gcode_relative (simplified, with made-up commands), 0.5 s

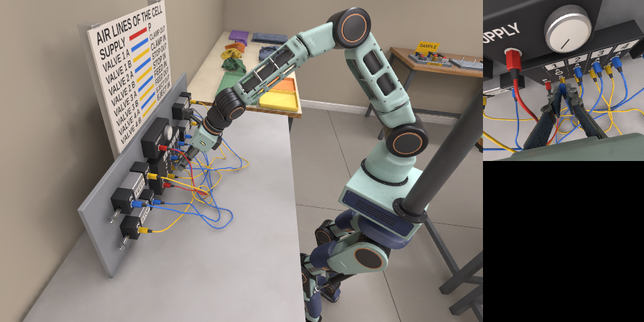R 552 431 125, 44 30 -85, 57 -83 0, 13. Base. Camera 3 850 692, 46 -63 -62, -76 -64 8

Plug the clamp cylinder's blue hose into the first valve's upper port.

G91 G1 X14.7 Y10.2 Z-0.3 A-0.3 B0.4 C0.0 S0.3
